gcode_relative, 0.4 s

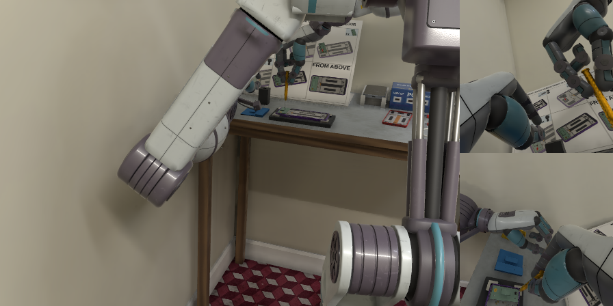R 638 249 936, 4 4 -100, 48 87 5, 0, tips 22 46 153, 24 69 155, 9 56 79. L 707 349 907, 88 -31 -36, -41 -10 -91, 0, tips 22 -45 154, 25 -71 155, 9 -55 93. Base. Camera -817 214 1254, 92 13 -37, 15 -99 3

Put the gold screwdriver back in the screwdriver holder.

T1 G91 G1 X-0.6 Y0.7 Z-1.1
T2 G91 G1 X0.0 Y0.0 Z0.0 A0.0 B0.0 C0.0 S0.6
